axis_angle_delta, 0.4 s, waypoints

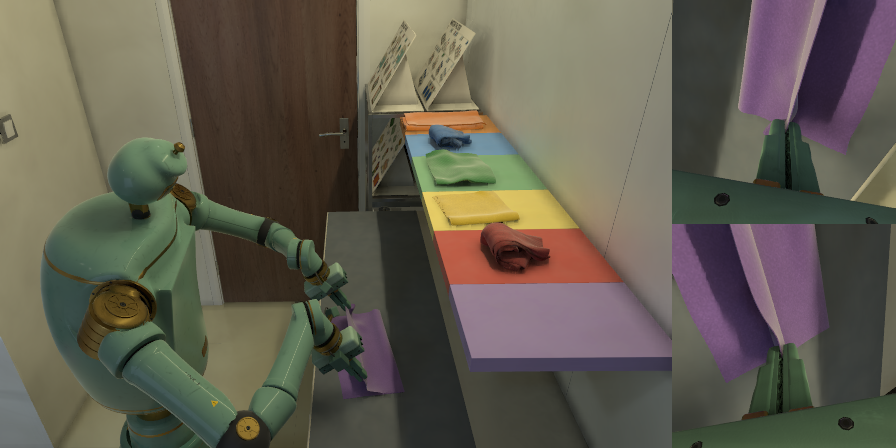R 536 -139 904, 54 2 -84, 84 2 54, 2. L 523 114 908, 53 2 -85, -84 -3 -53, 2. Base. Camera 451 -964 1767, 4 87 -49, 100 -7 -3

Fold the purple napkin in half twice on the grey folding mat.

right position: -1.4 0.1 -1.8; rotation: 0.01 -1.00 0.08 11.0; gripper: 0.3
left position: -2.0 0.1 -2.0; rotation: 0.02 -1.00 0.04 11.3; gripper: 0.2
base: 0.0 0.0 0.0
